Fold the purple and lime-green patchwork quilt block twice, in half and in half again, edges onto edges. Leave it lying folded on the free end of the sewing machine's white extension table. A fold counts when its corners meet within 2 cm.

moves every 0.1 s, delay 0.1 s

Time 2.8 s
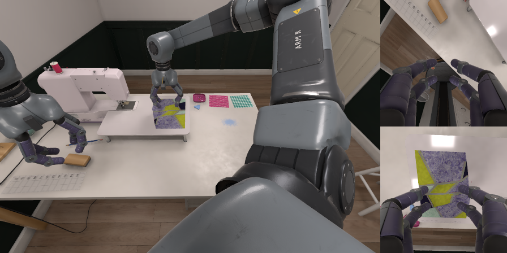C547 R470617404500600500400500493066t522458676i522542676m478542676r478458676e554511353 L410588314500600500570500571030t522525676i522476676m478476676r478524676e369550220

hold
hold
R502516500
R504531501
R503532501
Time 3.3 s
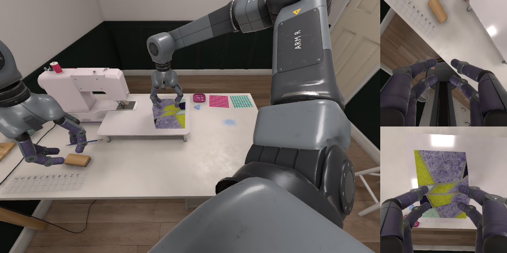C547 R471622405500600500400500493066t522458676i522542676m478542676r478458676e553513354 L410588314500600500570500571030t522525676i522476676m478476676r478524676e369550220

R501523500500500500500
R500514499
R500507499
hold
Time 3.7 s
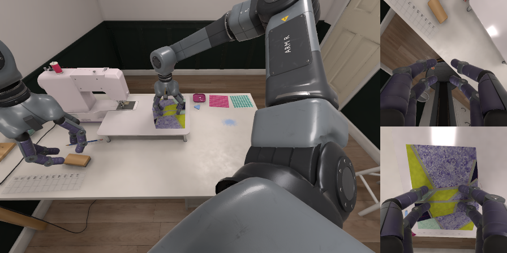C547 R471631405500600500400500493066t522458676i522542676m478542676r478458676e551516356 L410588314500600500570500571030t522525676i522476676m478476676r478524676e369550220

hold
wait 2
R500500500
R500501500
hold
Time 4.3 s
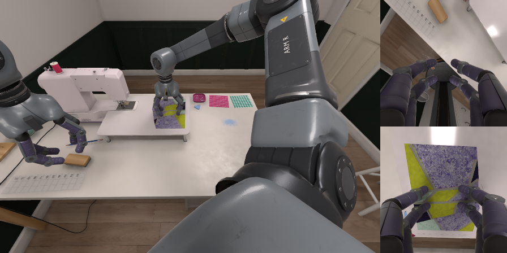C547 R471631405500600500400500493066t522458676i522542676m478542676r478458676e551516356 L410588314500600500570500571030t522525676i522476676m478476676r478524676e369550220

R499500499500503500500
R497500498500508500500
R494500497500511500500
R493501497500512500500
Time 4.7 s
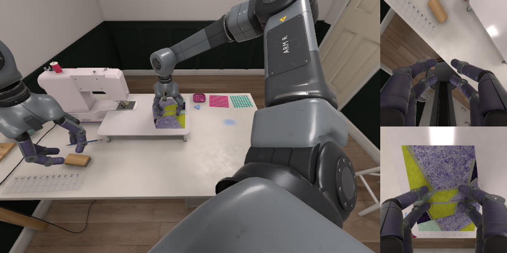C547 R470632404500600500400500501066t522458676i522542676m478542676r478458676e549515356 L410588314500600500570500571030t522525676i522476676m478476676r478524676e369550220

R494501497500513500500
R494501497500513500500
R494500497500512500500
R494500497500512500500
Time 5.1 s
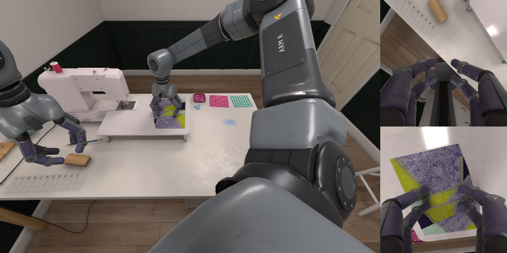C547 R468632403500600500402500519066t522458676i522542676m478542676r478458676e547514355 L410588314500600500570500571030t522525676i522476676m478476676r478524676e369550220

R494501497500512500500
R494501497500512500500
R494501498500512500500
R494501498500512500500
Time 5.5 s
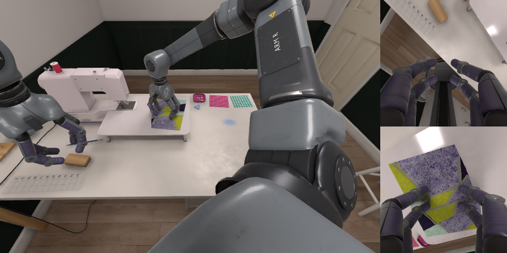C547 R465632402500600500408500539066t522458676i522542676m478542676r478458676e542512355 L410588314500600500570500571030t522525676i522476676m478476676r478524676e369550220

R495501498500509500500
R498501499500504500500
hold
hold
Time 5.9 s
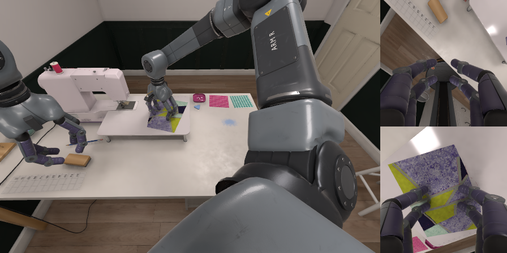C547 R463632401500600500413500549065t522458676i522542676m478542676r478458676e541511355 L410588314500600500570500571030t522525676i522476676m478476676r478524676e369550220

R500483500t500508500i500492500m500491500r500508500e500501501 L508503512500507500500e504490510
R501467501t500512500i500488500m500488500r500512500e511489494 L516507525500514500500e508486523
R506472510t500512500i500488500m500488500r500512500e510491495 L519507530500517500500
R512487520t500511500i500488500m500489500r500512500e506501500 L519507529500517500500
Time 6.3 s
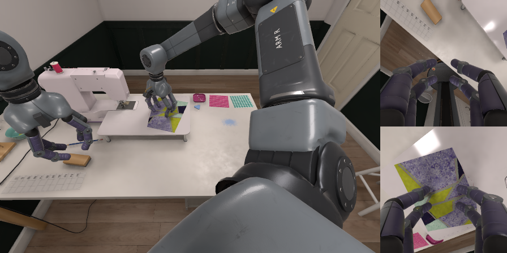C547 R463624402500600500413500548048t522467676i522534676m478534676r478466676e545508353 L414591321500600500579500561030t522525676i522476676m478476676r478524676e373547228

R514495524499500500500t500506499i500491498m500491498r500509498e505506502 L518508529501517500500
R513495525t500502500i500497500m500497500r500503500 L518508530501517500500
R513494524t500505499i500493498m500493498r500507498 L518508529501517500500
R513494524t500513496i500483494m500483494r500517494 L519507528501516500500
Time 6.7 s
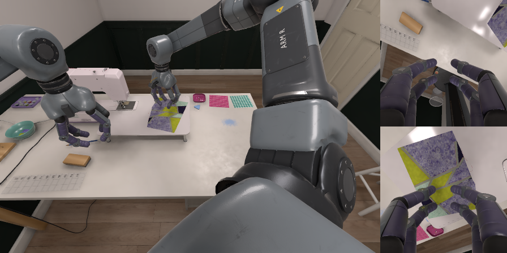C547 R469621412500600499413500549032t522474676i522525675m478525675r478475675e547510354 L422594334500600499593500538030t522525676i522476676m478476676r478524676e380547241

R513494524t500503499i500496499m500496499r500504499 L518507528501516500500
R513494524t500496502i500506503m500506503r500494503 L518507529501517500500
R513495524m500510504r500490504 L518508529501517500500
R512495522i500506502 L518509529501516500500
